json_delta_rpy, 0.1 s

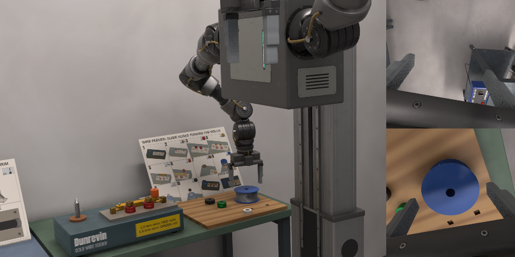R -141 -526 847, 0 0 -100, -99 14 0, 109. L 411 481 1386, 0 0 -100, 0 100 0, 110. Base. Camera 849 1226 1417, -40 -90 -17, -91 41 -5

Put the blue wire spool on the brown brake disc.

{"right": {"position": {"x": 0.7, "y": 0.5, "z": -6.1}}}
